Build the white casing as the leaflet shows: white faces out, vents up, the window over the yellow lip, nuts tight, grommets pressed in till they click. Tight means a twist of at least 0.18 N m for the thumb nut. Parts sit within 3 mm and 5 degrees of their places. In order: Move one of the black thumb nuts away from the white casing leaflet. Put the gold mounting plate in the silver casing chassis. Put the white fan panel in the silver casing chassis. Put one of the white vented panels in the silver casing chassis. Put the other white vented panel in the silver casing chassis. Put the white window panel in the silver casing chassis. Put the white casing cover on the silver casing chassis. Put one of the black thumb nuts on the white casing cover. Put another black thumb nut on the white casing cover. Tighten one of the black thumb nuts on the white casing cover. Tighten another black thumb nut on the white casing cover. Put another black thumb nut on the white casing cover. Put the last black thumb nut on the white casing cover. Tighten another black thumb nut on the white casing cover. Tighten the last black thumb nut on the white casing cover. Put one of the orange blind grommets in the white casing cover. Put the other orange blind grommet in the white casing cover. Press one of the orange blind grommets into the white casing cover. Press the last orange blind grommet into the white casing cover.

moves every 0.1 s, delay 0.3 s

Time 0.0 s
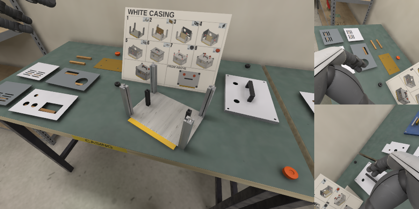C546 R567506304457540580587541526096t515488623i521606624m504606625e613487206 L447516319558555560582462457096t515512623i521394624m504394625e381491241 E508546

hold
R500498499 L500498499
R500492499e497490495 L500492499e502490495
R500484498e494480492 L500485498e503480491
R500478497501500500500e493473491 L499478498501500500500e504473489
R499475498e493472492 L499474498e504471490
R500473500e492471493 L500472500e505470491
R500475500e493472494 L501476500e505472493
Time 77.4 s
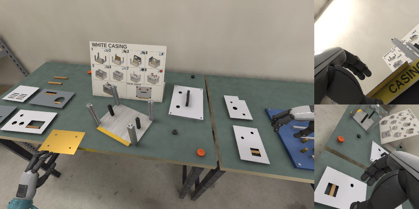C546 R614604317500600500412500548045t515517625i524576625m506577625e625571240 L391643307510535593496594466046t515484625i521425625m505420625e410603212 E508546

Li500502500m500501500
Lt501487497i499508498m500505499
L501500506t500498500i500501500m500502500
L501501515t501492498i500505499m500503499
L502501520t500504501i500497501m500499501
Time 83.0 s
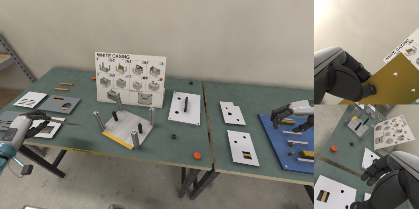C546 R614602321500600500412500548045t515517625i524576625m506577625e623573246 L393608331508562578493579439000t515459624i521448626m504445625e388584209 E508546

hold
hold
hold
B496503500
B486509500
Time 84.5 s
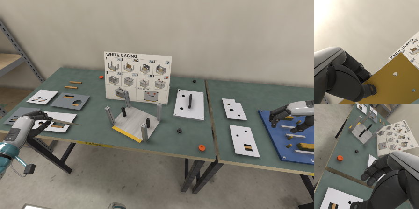C546 R614605321500600500412500548045t515517625i524576625m506577625e622574246 L393609332508562578493579439000t515459624i521448626m504445625e387585210 E508546

hold
hold
hold
L511500506498501501500
L524501513495502502500
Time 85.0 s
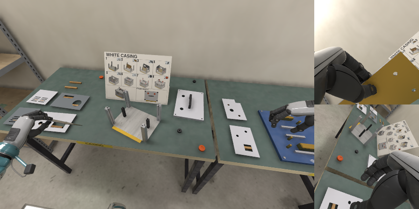C546 R614604322500600500412500548045t515517625i524576625m506577625e622574247 L393610332508562578493579439000t515459624i521448626m504445625e388585210 E508546

L536501519493504502500
L542502521491505502500
L545502523490505503500
L546502523490505503500
L546502524491505503500
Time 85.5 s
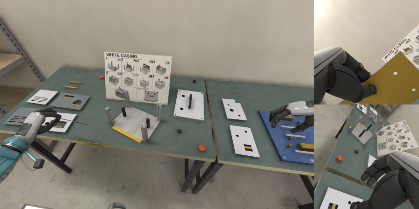C546 R614604322500600500412500548045t515517625i524576625m506577625e622574247 L402610337509567574490575434000t515459624i521448626m504445625e387587215 E508546

L546502524491505503500
L546502524490505503500
L546503524490505502500
L546503524490505502500
L547502524490505503500
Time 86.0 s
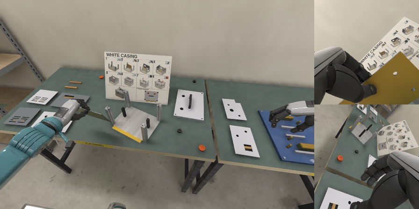C546 R614604322500600500412500548045t515517625i524576625m506577625e622574247 L426613349511579560480561423000t515459624i521448626m504445625e386591236 E508546

L547502525490505503500
L546502525491505502500
L544502523492505502500
L540502521492504502500
L531501516494503501500t499486495
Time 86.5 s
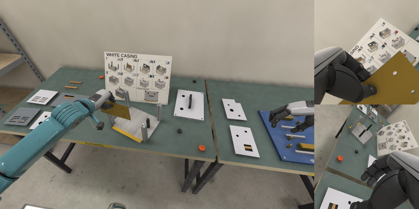C546 R614604322500600500412500548045t515517625i524576625m506577625e622574247 L451615361510590543470544415000t516459624i521446626m504447624e395595263 E508546

L521500511496503501500m500505498
L511500505
hold
hold
hold
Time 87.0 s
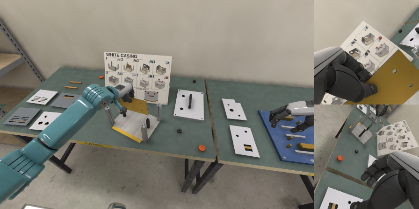C546 R614604322500600500412500548045t515517625i524576625m506577625e622574247 L469617371509595530463532413000t517459624i521447626m504446625e410595280 E508546

L499496500499502500500
L499494500498504501500t499487495i499510496m500505497
L499496501498505502500
L500499501497506502500
L500499501497506502500
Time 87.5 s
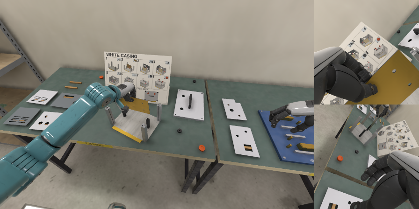C546 R614604322500600500412500548045t515517625i524576625m506577625e622574247 L470617371510595530462531413000t517459624i521447626m504447625e410594281 E508546

L499500501497506502500
L499500501498506502500
L499500501498505502500
L500499500t498487495i499509496
L500499499499501500500
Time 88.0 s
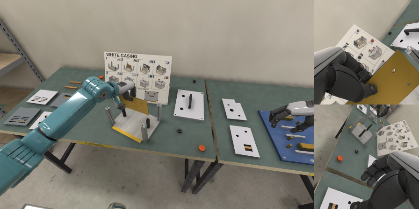C546 R614604322500600500412500548045t515517625i524576625m506577625e622574247 L470616371509597524452525416000t517459624i521447626m504447624e408590285 E508546

L500499499
hold
hold
L501503500499501501500
L501506501497502502500
